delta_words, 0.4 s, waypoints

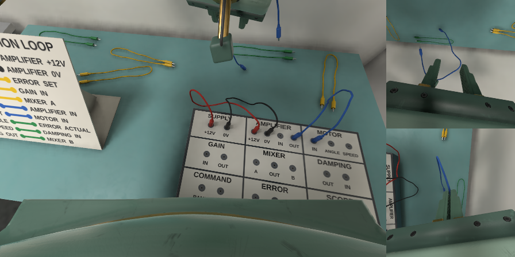R 143 197 425, -25 93 26, -14 -30 94, 3. L 67 202 312, 21 79 58, -94 0 34, 40. Base. Head 0 66. Camera 499, 0 91 40, 100 0 0

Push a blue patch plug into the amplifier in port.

R left 16 up 103 near 14 tipaway 8 ccw 2 tipleft 2 close 2 L left 4 down 3 away 13 tipaway 0 B500500500
